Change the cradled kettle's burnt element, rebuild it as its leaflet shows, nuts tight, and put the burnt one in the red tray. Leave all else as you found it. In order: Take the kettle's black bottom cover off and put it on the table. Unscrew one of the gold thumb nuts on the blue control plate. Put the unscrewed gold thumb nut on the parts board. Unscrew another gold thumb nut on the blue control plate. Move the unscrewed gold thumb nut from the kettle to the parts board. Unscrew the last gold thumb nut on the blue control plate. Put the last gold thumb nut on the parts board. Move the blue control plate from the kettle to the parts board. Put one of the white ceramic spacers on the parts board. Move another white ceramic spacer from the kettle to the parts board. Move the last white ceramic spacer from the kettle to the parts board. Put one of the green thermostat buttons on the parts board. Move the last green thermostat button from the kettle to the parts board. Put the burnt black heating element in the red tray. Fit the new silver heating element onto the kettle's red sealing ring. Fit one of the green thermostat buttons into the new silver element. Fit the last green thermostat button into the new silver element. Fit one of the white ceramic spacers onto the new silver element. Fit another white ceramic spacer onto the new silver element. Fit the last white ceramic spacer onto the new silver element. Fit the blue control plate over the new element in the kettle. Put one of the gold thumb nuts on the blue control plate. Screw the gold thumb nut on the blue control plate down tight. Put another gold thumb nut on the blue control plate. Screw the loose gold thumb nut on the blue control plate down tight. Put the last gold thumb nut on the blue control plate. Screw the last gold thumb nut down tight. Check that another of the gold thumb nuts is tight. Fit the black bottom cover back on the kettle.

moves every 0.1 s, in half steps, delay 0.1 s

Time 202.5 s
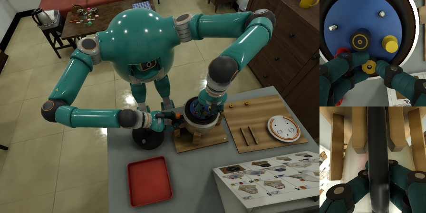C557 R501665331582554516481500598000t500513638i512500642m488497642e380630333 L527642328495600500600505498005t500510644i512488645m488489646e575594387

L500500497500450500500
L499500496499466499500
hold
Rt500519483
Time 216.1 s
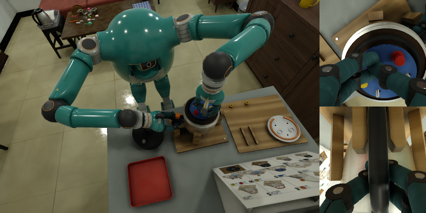C557 R501665331582554516481500598000t500513638i512499642m488497642e380630333 L526638328499600499403500523000t500504643i512499645m488497645e573593385

L500518500501380499500e499490504
L500518500501378499500
L500518500501378499500
Rt500518484 L500518500501380499500
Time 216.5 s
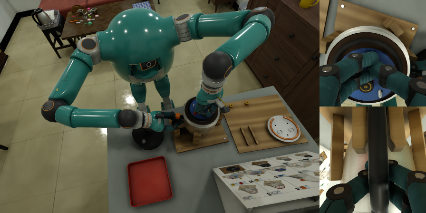C557 R501665331582554516481500598000t500513638i512499642m488497642e380630333 L526638328499600499421499439000t500504643i512498645m488497645e573591386

L500518500501380499500
L500518500503380497500e496490501
L500518500503380497500e494486503
L500518500501380499500e496486504
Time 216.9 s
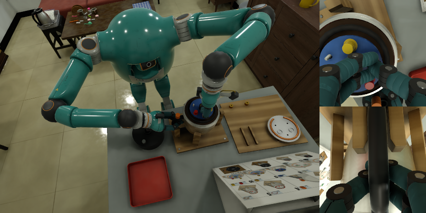C557 R501665331582554516481500598000t500513638i512500642m488497642e380630333 L526638328500600499486499401000t500504643i512499645m488497645e572589387

L500518500501380499500
L500518500501378499500
Rt500519483 L499518501503378500500
L499518501503380500500e494488503
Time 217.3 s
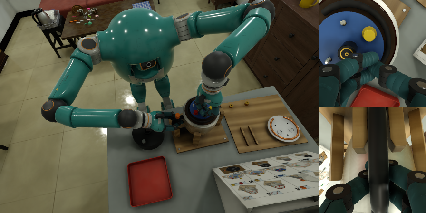C557 R501665331582554516481500598000t500513638i512499642m488497642e380630333 L526638328500600498569499427000t500504644i512499645m488497645e571586388

Rt500519482 L499518501504382499500
L499518501503380500500
Rt500518484 L499518501503384500500
L499518501503416500500
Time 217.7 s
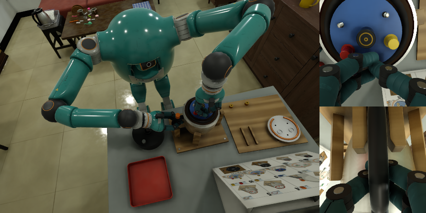C557 R501665331582554516481500598000t500513637i512499642m488496642e380630333 L526638328500600499600500507000t500504644i512499645m488497645e570583389

L499518501503452500500
L499518501501468499500
L497518500501472499500e497496500
L497518500501472501500i500508498e499496501
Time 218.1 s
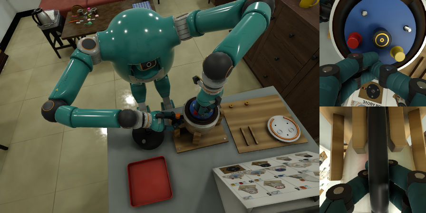C557 R501665331582554516481500598000t500513638i512499642m488496642e380630333 L526638328500600500587500550000t500504644i512499645m488497645e570582389

L499518501501472501500i500505498e499496501
L499520501503472500500i500507498e490482504
Rt500519483 L496520501503472500500t500497499i500504499m500502499e469452511
L496512501501476499500i500503500m500501500e462440518
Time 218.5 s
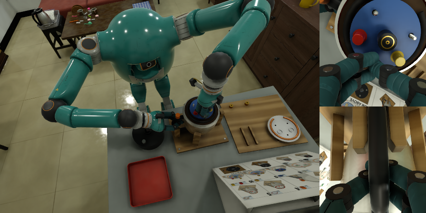C557 R501665331582554516481500598000t500513638i512499642m488496642e380630333 L526638328500600500573500568000t500504644i512499645m488497645e566575391

L499500501
L499492501500496500500i500501499
Rt500518484 L500492500t500495498i500502499m500503499
Lt500494497i500504497m500503498
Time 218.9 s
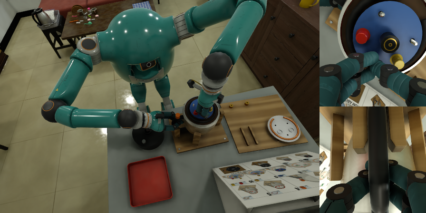C557 R501665331582554516481500598000t500513638i512500642m488497642e380630333 L526638328500600501567499574000t500505644i512499646m488496646e563571392

L497498500t500494497m500504498
Lt500493497i500505497m500505498
L499498499500522500500t500492497i500506498m500505498
L499494499500568500500t500492496i500506497e516522493
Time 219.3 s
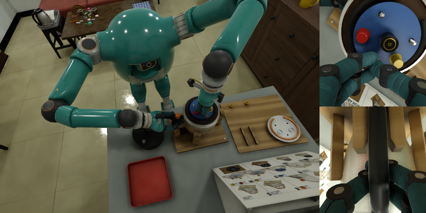C557 R501665331582554516481500598000t500513638i512500642m488497642e380630333 L526637328500600500568500573000t500504644i512498645m488497645e563571393

L501492499500604500500
L501496499501618501500
Rt500518483 L499500499501618501500
Rt500519483 L499502499499618501500
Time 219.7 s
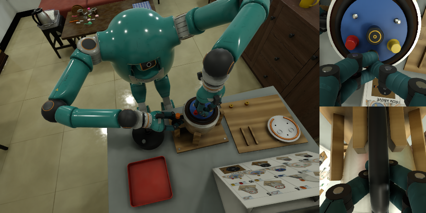C557 R501665331582554516481500598000t500513638i512499642m488497642e380630333 L526635328500600500600500505000t500503644i512498646m488497645e567576391

L500500500500618500500
Rt500518484 L500500500500618500500
L497500500501618501500e506514494
L499502499501620501500
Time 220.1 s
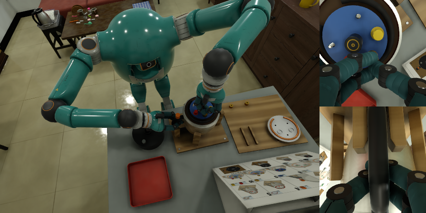C557 R501665331582554516481500598000t500513638i512499642m488497642e380630333 L526635328500600500575500434000t500503644i512498646m488497645e569580390

L499500499500618500500
L499502499500618500500e507516496
L499500501501618501500
L497500500501618501500e503506500
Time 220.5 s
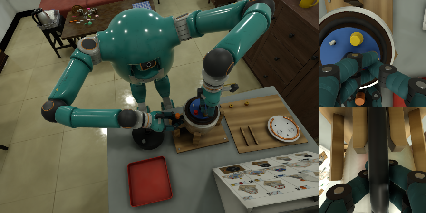C557 R501665331582554516481500598000t500513638i512500642m488497642e380630333 L526636328500600500496500400000t500503644i512498646m488497645e570583388

L499500499500618503500
L499500499499618501500e504508499
Rt500519483 L500500500500618500500
L497500500500620500500
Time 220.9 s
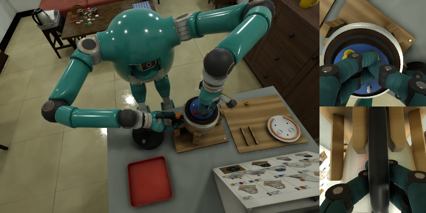C557 R502665331582555516481500598000t500513638i512499642m488496642e380630333 L526636328500600499414500449000t500503644i512498646m488497645e571586388

L499502499501620501500e503512494
Rt500518484 L500502500501618501500
L500500500500618500500
L499500499500618500500
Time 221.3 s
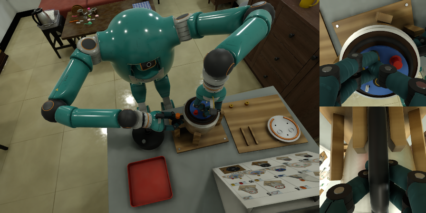C557 R501665331582554516481500598000t500513638i512499642m488496642e380630333 L526636328500600500406500535000t500503644i512498646m488497645e572589386

L497500500501618501500e501510496
L499500499501618501500
L499500499500620503500
L499500499500618503500e501510496
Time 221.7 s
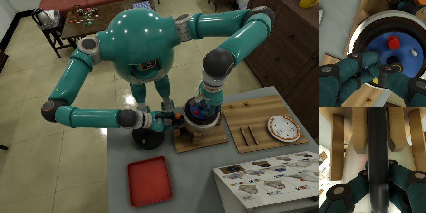C557 R501665331582554516481500598000t500513638i512500642m488497642e380630333 L526636328500600500458500591000t500503644i512498646m488497645e572591385

L500502500500610500500
L499504499500592500500
Rt500519483 L497510500500580500500
L500512500500566500500e504534487
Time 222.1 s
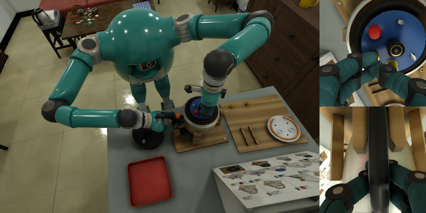C557 R501665331582554516481500598000t500513638i512499642m488496642e380630333 L526636328500600500536500593000t500503644i512498646m488497645e573594384

L500514500500536500500e506536489
Rt500518484 L499516499500496500500e501512496
L497514500500442500500e500488506
L497516500501400499500
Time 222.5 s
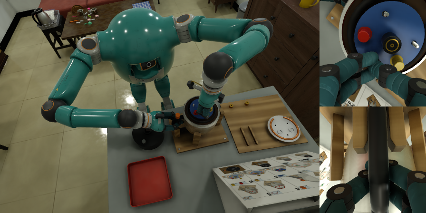C557 R501665331582554516481500598000t500513638i512499642m488496642e380630333 L526638328500600500559500580000t500504644i512498645m488497645e574599383

L499516499501384499500t500493497
L499516499501380499500
L499516499500378500500e500488506
L499516499501378499500
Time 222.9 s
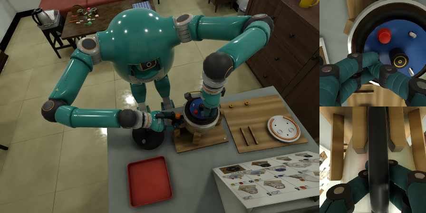C557 R501665331582554516481500598000t500513638i512499642m488496642e380630333 L526638328500600500474500596000t500504643i512498645m488497645e574595385

L499516499501378499500
Rt500519483 L499516499501380499500
L499516499500380497500e500490506
L500516497500378497500e497484506
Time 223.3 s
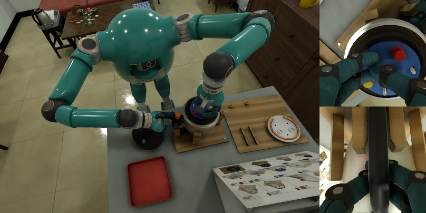C557 R501665331582554516481500598000t500513638i512499642m488496642e380630333 L526638329499600500408500540000t500504643i512498645m488497645e573593385

L500516497501378499500
Rm500483489 L500516497500378500500
Rt500518484 L500516497501378499500
L501516499501378499500e496486504
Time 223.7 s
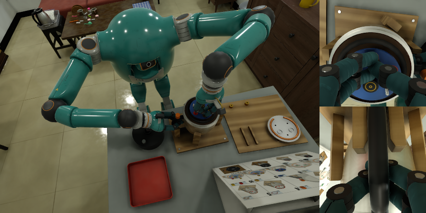C557 R501665331582554516481500598000t500513638i512499642m488496642e380630333 L526638328499600499411499454000t500503643i512498645m488497645e573590386

L501516499501378499500
L501516499500378497500
L501516499501380499500
L501516499501378499500
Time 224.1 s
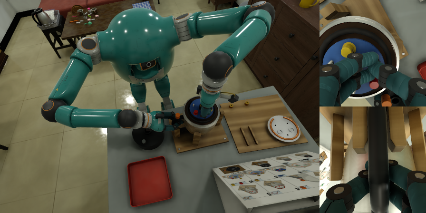C557 R501665331582554516481500598000t500513638i512500642m488496642e380630333 L526638328500600499480499402000t500503643i512498645m488497645e572587387

L501516499503378497500
Rt500519483 L501516499503378497500
L503516500501378499500
Rt500519482 L501516501501378499500e496488504
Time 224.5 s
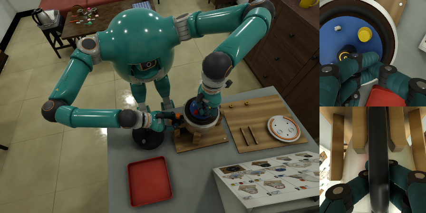C557 R501665331582554516481500598000t500513638i512499642m488496642e380630333 L526638328500600499554499416000t500503643i512498645m488497645e571586388

L501516501501378499500e494484506
Rt500518484 L501516501503378500500e494488503
L501516501503378500500e493488501
L500518500503390500500
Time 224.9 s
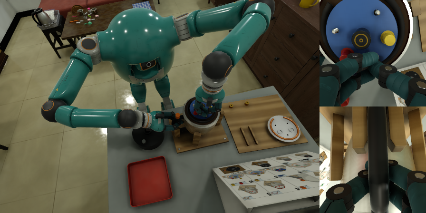C557 R501665331582554516481500598000t500513637i512499642m488496641e380630333 L526638328500600499599500489000t500504643i512499645m488497645e570582389

L499518501501424499500
L499518501503456500500
L499518501503468500500
L499518501503470500500
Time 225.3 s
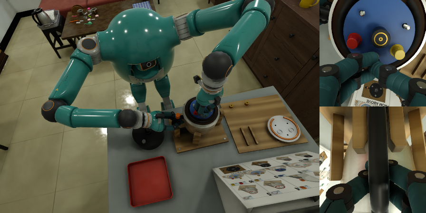C557 R501665331582554516481500598000t500513638i512499642m488496641e380630333 L526638328500600499589500546000t500503643i512499645m488497645e569580390

L499518501501472499500
L499518501501472499500e494490503
L499518501503472500500e491484506
Rt500519482 L496518501503474500500e482468510
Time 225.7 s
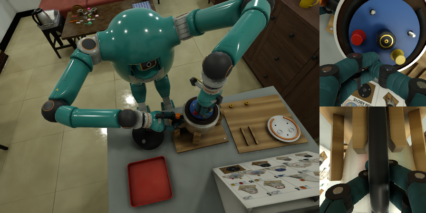C557 R501665331582554516481500598000t500513638i512499642m488496641e380630333 L526638328500600499576500564000t500503643i512499645m488497645e567578390

Rt500519483 L499514501501476501500e467448515
Rt500518484 L499500501500484500500e479464513
L499490501
L500490500
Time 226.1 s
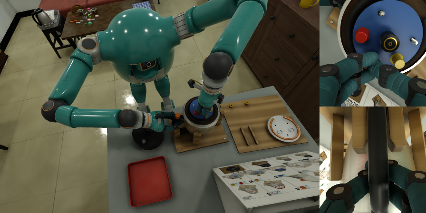C557 R501665331582554516481500598000t500513638i512499642m488496641e380630333 L526638328500600500568500574000t500504644i512498645m488497645e563571392

hold
L499498499
hold
Ri500482489 L499498499500514500500
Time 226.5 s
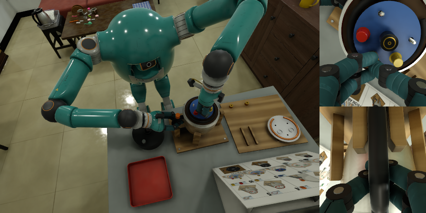C557 R501665331582554516481500598000t500513638i512499642m488496641e380630333 L526636328500600500567500574000t500504644i512498645m488497645e563571393

L499496499501558501500
L499494499501598501500e520532489
Rt500519483 L499496499500616500500
L501498499500618500500
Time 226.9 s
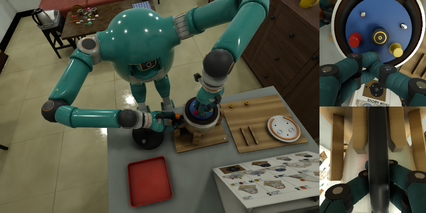C557 R502665331582554516481500598000t500513638i512499642m488496641e380630333 L526635328500600500598500521000t500504644i512498645m488497645e566575391

L499500499501618501500
Rt500518484 L499502499501618501500
L499500499499618501500e507514496
L497500500499618501500
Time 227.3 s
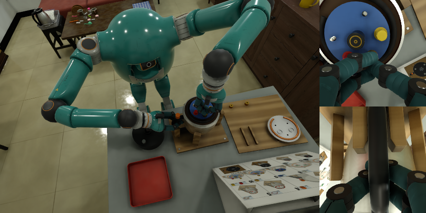C557 R501665331582554516481500598000t500513638i512499642m488496641e380630333 L526635328500600500578500437000t500504644i512498645m488497645e569580389

L499500501500618500500
L500500500501618501500e506514494
L499500499501618501500
L499500499500618500500
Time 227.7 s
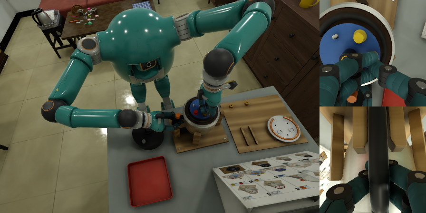C557 R501665331582554516481500598000t500513638i512499642m488496641e380630333 L526635328500600500501500400000t500504644i512498645m488497645e570583388

L499502499500618500500e503508497
L497502500500620500500
Rm500483490 L497500500500620500500e504508499
Rt500519483 L500500500501618501500
